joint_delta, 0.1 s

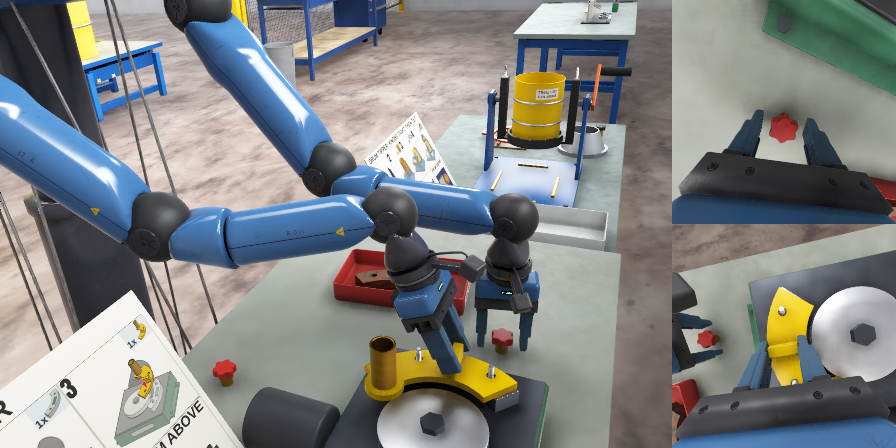R joints -36 41 58 -8 -76 -161, 640 155 109, 39 12 -91, 30 -95 0, 38. L joints 11 36 56 0 -92 108, 630 321 26, 0 0 -100, -87 -49 1, 56. Torso joints 736. Base. Camera 981 -409 657, -62 64 -46, 74 67 -7

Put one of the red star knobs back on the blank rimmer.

R499502496498499500462 L501500501500499499466 B500500500
